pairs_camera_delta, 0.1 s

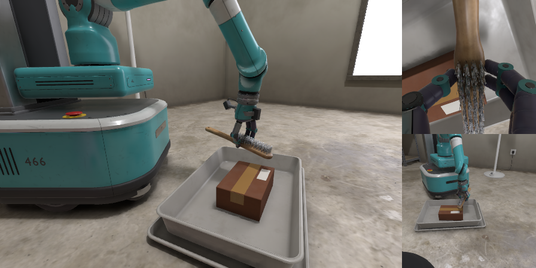R 128 26 590, -3 92 39, 76 -23 60, 24, tips 0 -18 121, 10 20 123, -10 20 123. Camera 333, -2 -95 -30

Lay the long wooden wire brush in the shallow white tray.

position x=-7 y=+6 z=-30 rotation rx=-0.4 ry=+0.9 rz=-0.4 grip=-15 thumb thumb_x=+0 thumb_y=+21 thumb_z=-9 index index_x=+0 index_y=-18 index_z=-7 middle middle_x=+0 middle_y=-19 middle_z=-7
